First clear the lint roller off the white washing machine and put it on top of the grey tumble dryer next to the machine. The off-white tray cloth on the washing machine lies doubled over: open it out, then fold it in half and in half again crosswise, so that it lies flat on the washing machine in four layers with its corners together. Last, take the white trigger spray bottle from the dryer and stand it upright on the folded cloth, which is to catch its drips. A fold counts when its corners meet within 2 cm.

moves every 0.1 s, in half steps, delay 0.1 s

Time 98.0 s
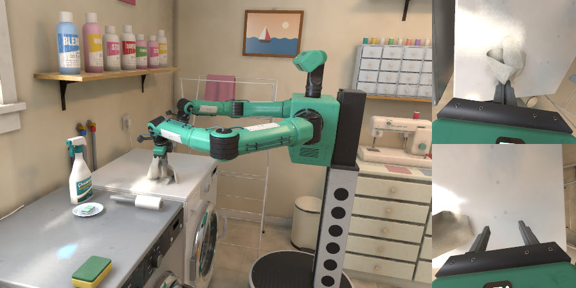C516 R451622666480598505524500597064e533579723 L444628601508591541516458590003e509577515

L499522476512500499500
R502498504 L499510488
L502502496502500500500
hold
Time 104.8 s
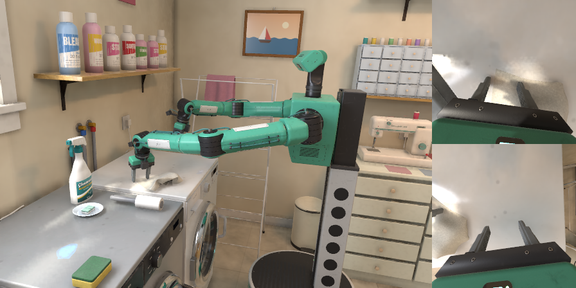C516 R451622666480598505523500597064e533579723 L413650611488597522582497558060e498585548

L513504509
L511504507e501498506
L509504505500500502500e498498504
L506502501498500504500
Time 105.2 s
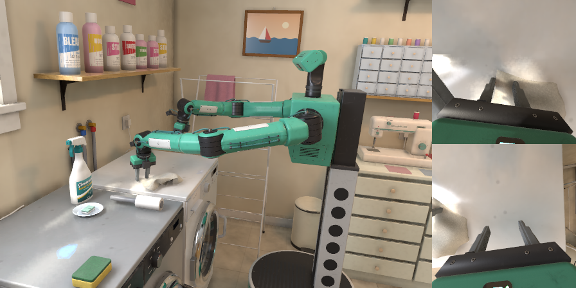C516 R451622666480598505523500597064e533579723 L415650612488597521582497558039e498584547

L506500501493500511500
L504498502486500518497
L504496502484500522500
L504496502483500524500
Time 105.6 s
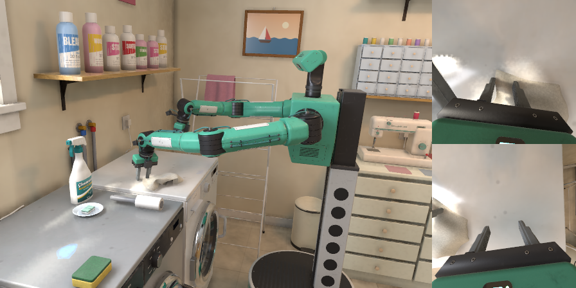C516 R451622666480598505523500597064e533579723 L415650612481597516581506558039e498582545

L504496502483500524500
L506496503482500522497
L506496503482500522500
L506496503483500524497
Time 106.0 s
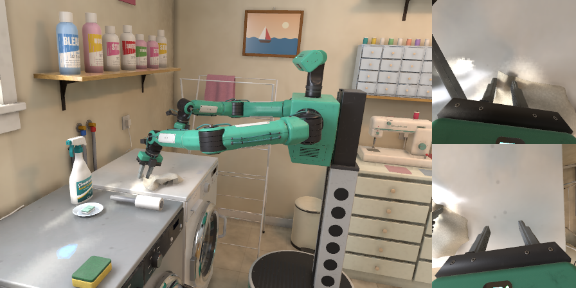C516 R451622666480598505523500597064e533579723 L416648613464593505579527555033e498579542

L508496503483500524500
L508496503483500524497e496488515
L509498505483500524500
L509498505484500522490
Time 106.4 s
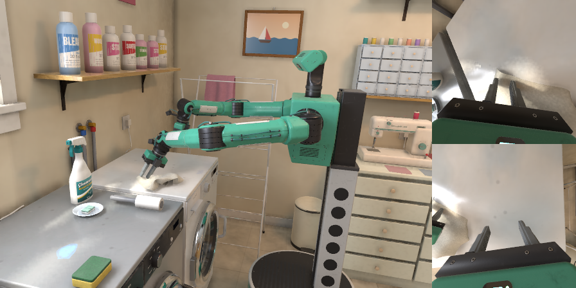C516 R451622666480598505523500597064e533579723 L417647613448585493572548551026e498576543

L506500503491500513500
L500500500496498504492
L500502498
L500502500500500500494
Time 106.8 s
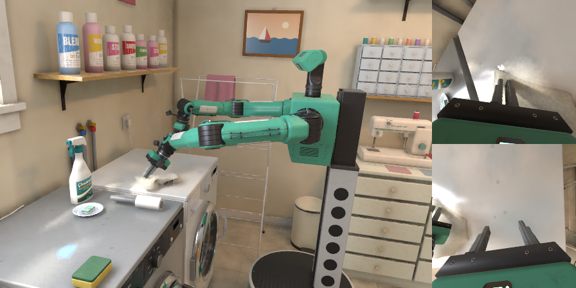C516 R451622666480598505523500597064e533578723 L417648614439578487566559547006e498576544

hold
hold
L502496500
L502492502
